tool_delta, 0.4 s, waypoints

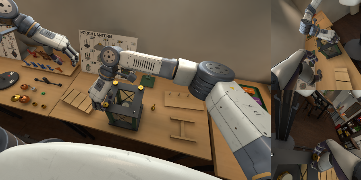R -131 470 249, 0 100 1, -62 1 -78, 24, tips 16 27 124, 24 67 125, 7 66 126, -10 40 66, -21 39 60. L -294 347 386, 0 100 0, -100 0 -1, 44, tips 15 -17 124, 24 -77 125, 6 -76 125, -10 -40 66, -21 -39 59. Base. Head 14 55. Camera 1454, 0 82 57, 100 0 0

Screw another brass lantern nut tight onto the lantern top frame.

R500501500500500538481t500510498i499495499m499495498r500500497l501500497 L500501500500500500499t500500500i500500500m500500500r500500500l500500500 B500500501
